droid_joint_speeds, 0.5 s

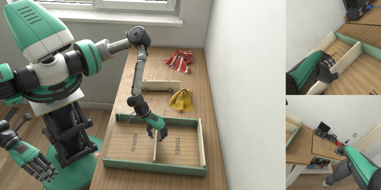R joints 116 81 -95 128 66 -42 37, 539 -206 203, 36 15 -92, 85 36 39, 96, tips 15 -12 123, 21 106 124, 4 106 125, -13 107 122, -28 104 102. L joints -36 133 32 111 63 -59 105, 574 289 66, 7 0 -100, -82 -57 -5, 23, tips 15 -28 124, 21 -65 125, 4 -65 125, -13 -66 122, -28 -67 109. Torso joints 179. Base. Camera 1125 -187 975, -61 44 -66, 58 82 0

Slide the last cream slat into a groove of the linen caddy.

[0.00, 0.00, 0.00, 0.00, 0.00, 0.00, 0.00, 0.00, 0.000, 0.000, 0.000, 0.000, 0.000, 0.000, 0.000, 0.000, 0.000, 0.000, 0.000, 0.000, 0.000, 0.000, 0.000, 0.22, -0.06, 0.03, 0.04, 0.20, -0.14, -0.15, 0.77, 0.000, 0.000, 0.000, 0.000, 0.000, 0.000, 0.000, 0.000, 0.000, 0.000, 0.000, 0.000, 0.000, 0.000, 0.000, 0.000, 0.000, 0.000, 0.000]
